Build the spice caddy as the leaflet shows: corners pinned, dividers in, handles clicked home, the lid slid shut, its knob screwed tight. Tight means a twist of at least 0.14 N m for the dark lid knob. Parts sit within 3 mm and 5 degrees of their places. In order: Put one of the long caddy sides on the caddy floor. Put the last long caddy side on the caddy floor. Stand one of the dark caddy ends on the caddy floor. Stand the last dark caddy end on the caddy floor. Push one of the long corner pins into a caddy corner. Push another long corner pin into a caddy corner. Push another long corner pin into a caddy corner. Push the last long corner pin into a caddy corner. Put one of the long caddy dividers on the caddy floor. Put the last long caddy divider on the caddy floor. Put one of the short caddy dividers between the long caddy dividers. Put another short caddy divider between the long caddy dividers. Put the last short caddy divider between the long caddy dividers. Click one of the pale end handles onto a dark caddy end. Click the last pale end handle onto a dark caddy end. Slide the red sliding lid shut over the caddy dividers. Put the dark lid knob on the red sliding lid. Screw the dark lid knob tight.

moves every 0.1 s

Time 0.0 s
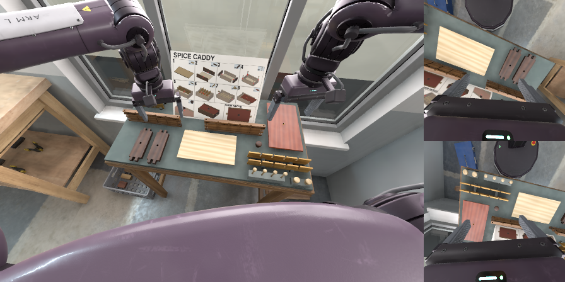C558 R558590330500600500401500485110e608504275 L459603340500600500401500485110e406524290

R499499499 L499499499
R499496498 L499497498
R500490498e498490502 L499490498e501492501
R500482498e498481503 L500482498e502483501
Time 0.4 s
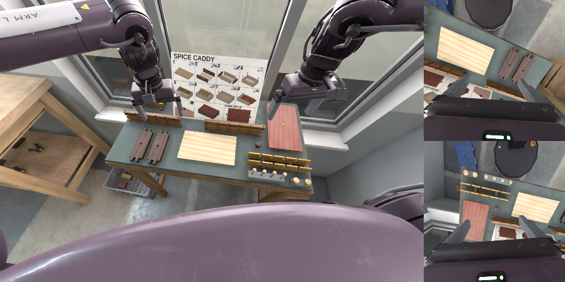C558 R558589329500600500401500485110e608503275 L458603340500600500401500485110e406524290

R499476498e498477503 L500477498e502478501
R499476498e497477502 L499476498e502479501
R499478499e497479502 L499478499e502480501
R499483499e498482504 L499484499e502483502
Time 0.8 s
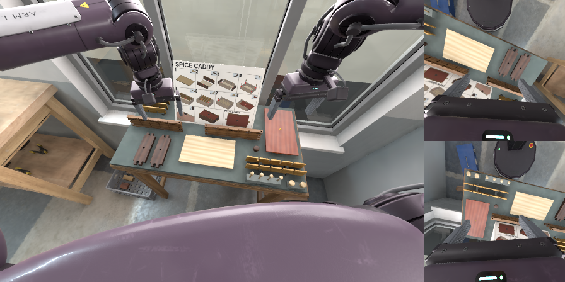C558 R558589330500600500401500485110e608504275 L459602340500600500401500485110e406525290

R499491499e498487505 L499492499e501490502
hold
hold
hold
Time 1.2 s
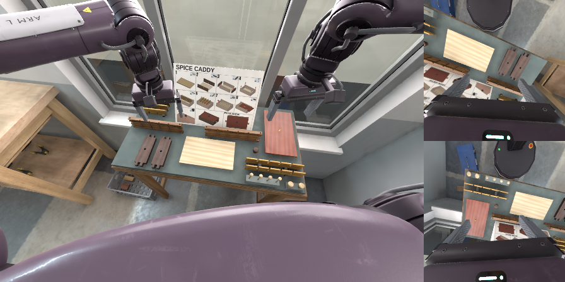C558 R558590330500600500401500485110e608503275 L458604340500600500401500485110e406524290

hold
hold
R501499499
R504499500501499500500
R508499501 L500499499
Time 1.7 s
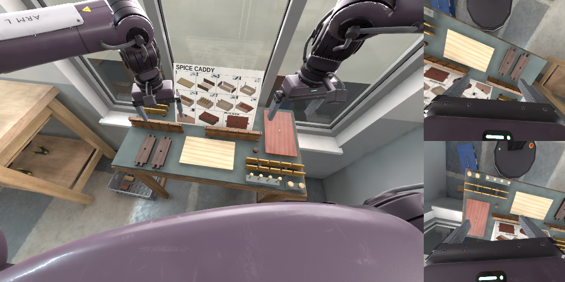C558 R559590330500600500401500485110e608504275 L458604340500600500401500485110e406524290

R513499502502498500500
R518499503503497500500e505501492
R522500502503496500500e506501489
R525501502503495499500e509505488
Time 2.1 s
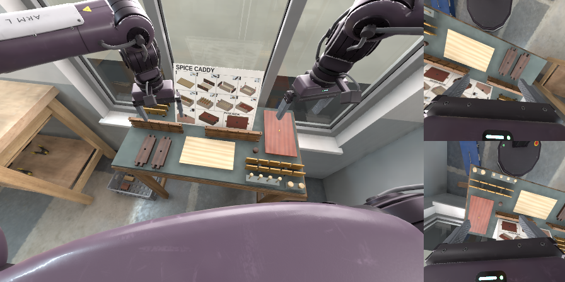C558 R565590331500600503402500481110e612506270 L459604340500600500401500485110e406524290

R528503502503495499500e511508487
R530505501503494500500e511509485
R531508498503492500500e512512484
R530511496503490500500e513515485
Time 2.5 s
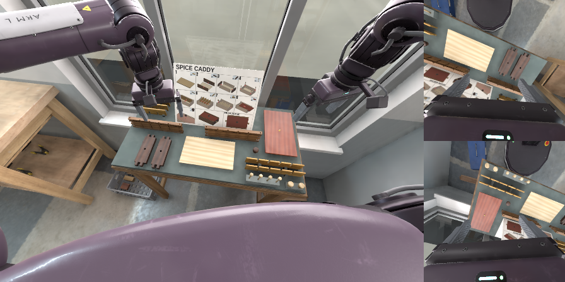C558 R580593332499600508404501470110e618511262 L459603340500600500401500485110e406524290

R528514495502488500500
R525518493502487500500
R521522492502485500500e512524489
R516525491501483500500e511527493
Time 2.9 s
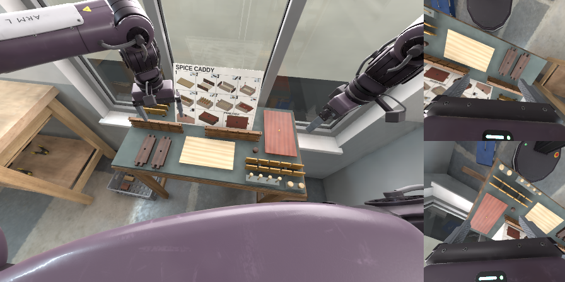C558 R592602330495599511413501451110e624521255 L458604341500600500401500485110e406524290

R510528490500481500500e509528497
R504531491500479500500e508530500
R498531492500477500500e507533504
R493531493500475499500e505532508
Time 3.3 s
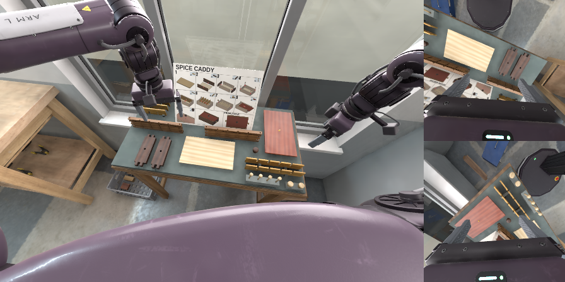C558 R594615327492599508433501426110e627533254 L458603341500600500401500485110e405524290

R489530493500473499500e503530510
R485528495500473499500e502530513
R483526497500473499500e499527516
R483523497500472498500
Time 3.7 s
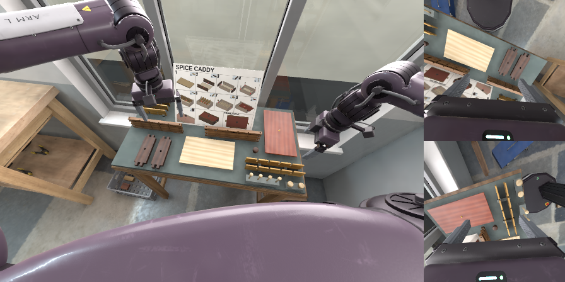C558 R588629326490599504469501405110e628544259 L458603341500600500401500485110e405524290

R483521497500472498500
R484518499501474497500e496520518
R485515499501475497500e495514518
R487511500501476497500e495507519
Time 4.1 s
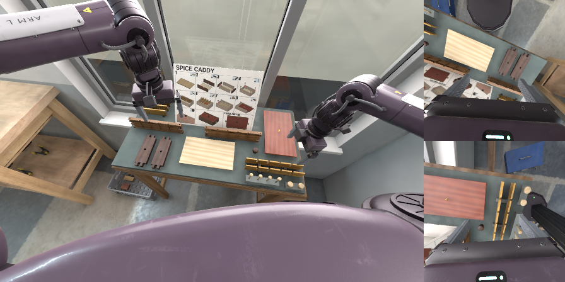C558 R582638326493600501511502401110e626553265 L458604340500600500401500485110e406525290

R490509500501479496500e494507517
R491507501501482496500e494505517
R493507499500485497500
R495504500500488498500
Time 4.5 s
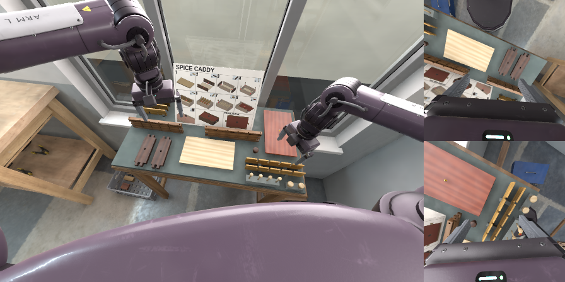C558 R578641326498600500539501408110e625554271 L458603340500600500401500485110e406524290

R497503499500491498500
R498501499500494498500
R498500499
hold
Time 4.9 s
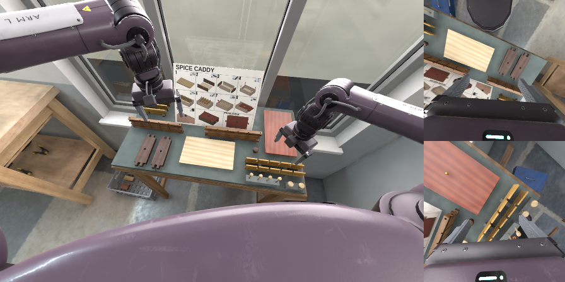C558 R577642326500600500548500412110e624555273 L459603340500600500401500485110e406524290

hold
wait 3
R499498498
R499498497
R499498498
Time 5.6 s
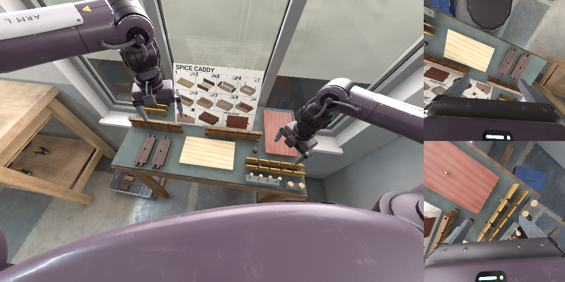C558 R577642326500600500548500412110e624555273 L459603340500600500401500485110e406524290

hold
hold
L493505494500505500500e497497497
L487511489500510500500e491492491
L478517483501517500500e485489485
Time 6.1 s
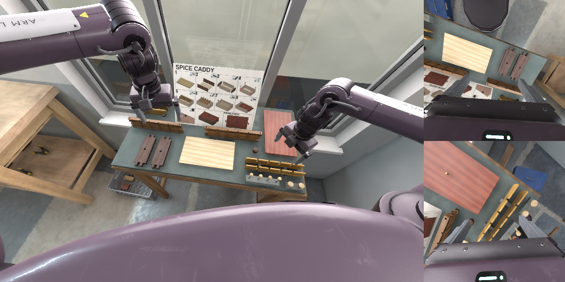C558 R577642326500600500548500412110e623555273 L456606338500600500400500493110e403523288

L471524477501523500500e480492482
L466529472500527499500e475502480
L464531470500530499500e473509479
L463533470500531500500
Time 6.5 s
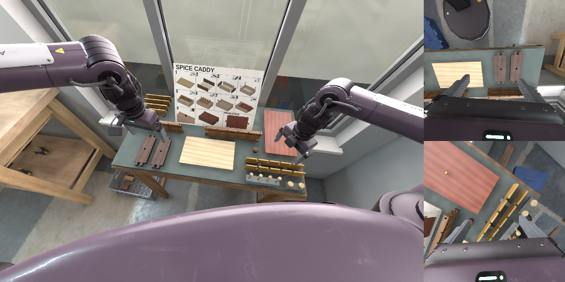C558 R577642326500600500548500412110e624555273 L442619327500600500406500534110e392522279

L464533471500530500500
L465533470500530500500e474521475
L465532470500530500500e473529472
L467528473500527500500e477529472
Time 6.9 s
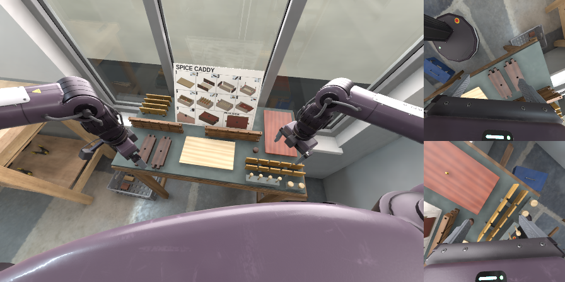C558 R577642326500600500548500412110e624555273 L428632316501600500427500569110e380532266

L472524478500523500500e481525473
L481517484500517500500e489520482
L489509490500510501500e495510491
L495503496
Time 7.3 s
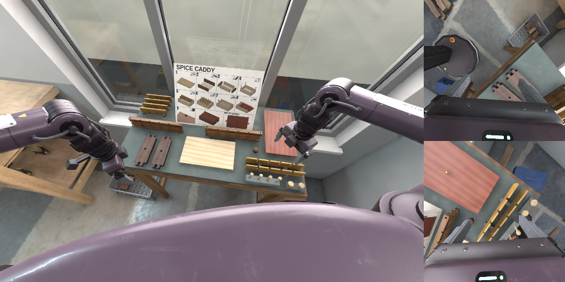C558 R577642327500600500548500412110e624555274 L417642308501600500453500588110e374540257

L499501498500501500500
hold
hold
hold
hold
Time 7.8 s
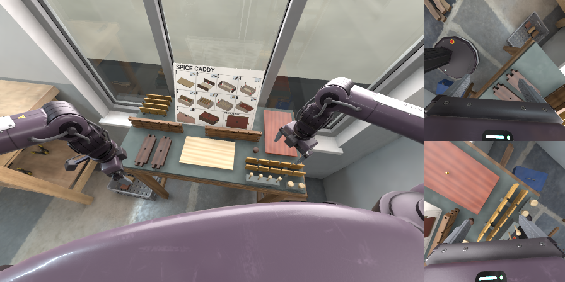C558 R577642326500600500548500412110e624555274 L417642307501600500454501589110e374540257

L500499499
L500498498
hold
hold
hold
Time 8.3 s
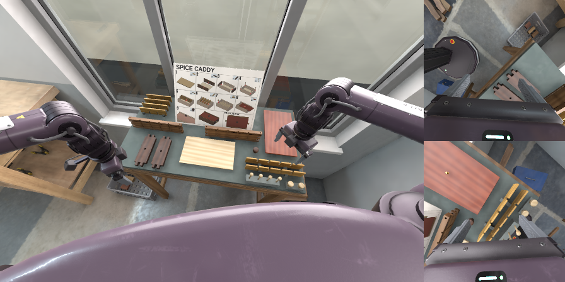C558 R577642326500600500548500412110e624555274 L417642307501600500454501589110e373540256

B501502497
B503508488
L499500500 B507517476
B511525463
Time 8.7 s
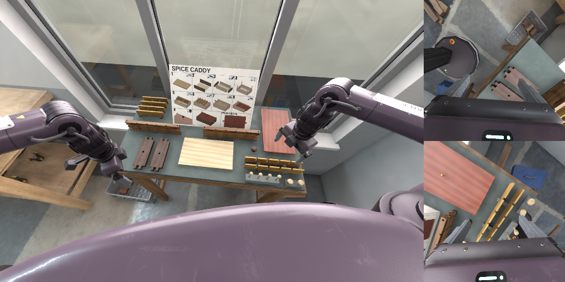C558 R576642327500600500548500412110e623555276 L416641308500600500454500589110e373540255

B515533453
L497501499 B518539444
B521544436
B523547430
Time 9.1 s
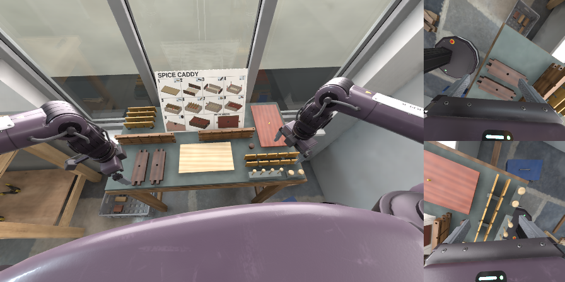C558 R577642327500600500548500412110e625555277 L416642308501600500454501589110e375540253

B523549427
R500500499 B524549426
B524549428
B522546432
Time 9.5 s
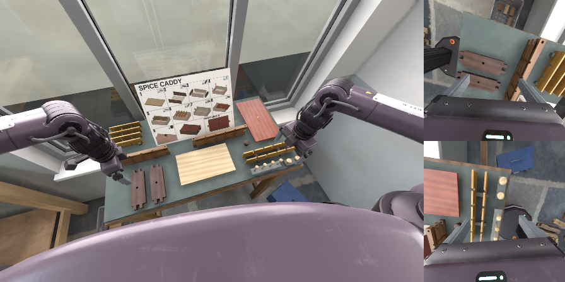C558 R577642327500600500548500412110e626555277 L417642308501600500454501589110e376540253

B520542437
B517537445
B514531454
B510524465
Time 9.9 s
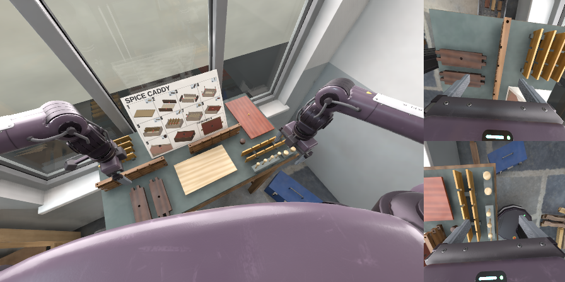C558 R578642326501600500548499412110e626555275 L417642307501600500454501589110e375540254

B507516477
B503507490
hold
hold
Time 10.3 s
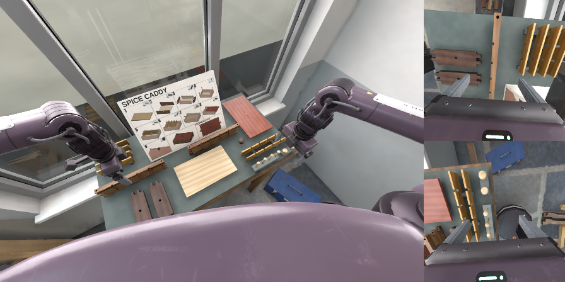C558 R577642326500600500548500412110e624555273 L417642307501600500454501589110e374540256

hold
hold
hold
hold
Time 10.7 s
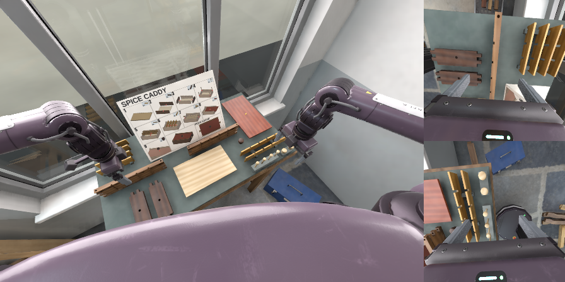C558 R577642326500600500548500412110e624555274 L417642307501600500454501589110e374540256

hold
hold
hold
R492500502500500500460
